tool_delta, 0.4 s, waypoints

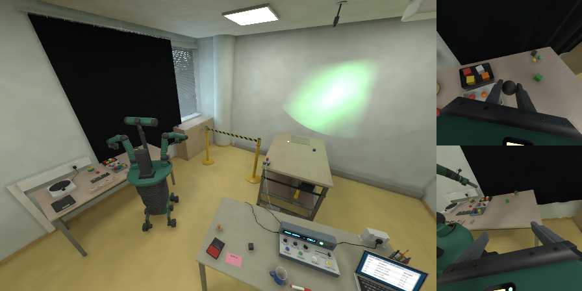R -695 1018 1975, -83 48 26, 31 3 95, 110. L -1567 1080 1921, -29 73 62, 91 0 42, 34. Base. Camera 1377, 0 47 88, 100 0 0

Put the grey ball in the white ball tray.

R500500500500500500500 L353426503492496508467 B500500500
